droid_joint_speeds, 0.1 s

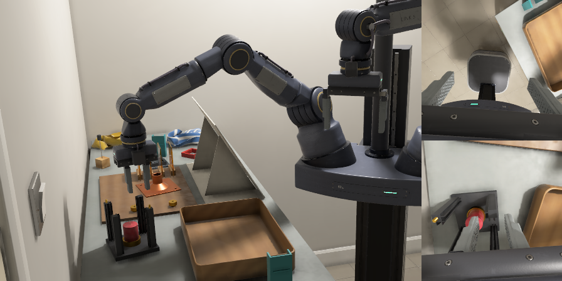R joints 19 46 -37 57 12 69 -94, 493 -567 154, -1 0 -100, -74 67 0, 38. L joints -37 32 0 75 -16 86 39, 446 2 354, 0 0 -100, 0 -100 0, 110. Torso joints 593. Base. Camera 1642 215 700, -86 -41 -30, -42 91 -6

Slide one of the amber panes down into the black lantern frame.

[0.10, 0.18, 0.09, 0.13, 0.04, -0.32, -0.03, 0.66, 0.00, 0.00, 0.00, 0.00, 0.00, 0.00, 0.00, 0.00, 0.000, 0.000, 0.000, 0.00]
